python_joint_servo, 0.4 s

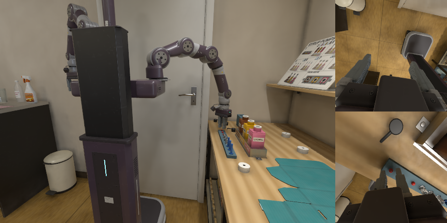R joints 59 67 21 68 0 24 -14, 293 -570 50, 0 0 -100, -71 -71 0, 24. L joints 62 3 33 115 0 29 -61, 198 442 299, 0 0 -100, 0 -100 0, 94. Torso joints 834. Base. Camera -763 -400 394, 95 19 -23, 19 -98 -1
right.servo_j([1.023, 1.177, 0.366, 1.183, 0.004, 0.419, -0.239])
right.gripper.move(0.024)
left.servo_j([1.074, 0.049, 0.579, 2.014, -0.001, 0.499, -1.073])
left.gripper.move(0.094)
torso.move(0.834)
base.move(0.000, 0.000, 0.000)

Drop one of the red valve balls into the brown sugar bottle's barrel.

right.servo_j([1.021, 1.243, 0.361, 1.133, 0.004, 0.404, -0.238])
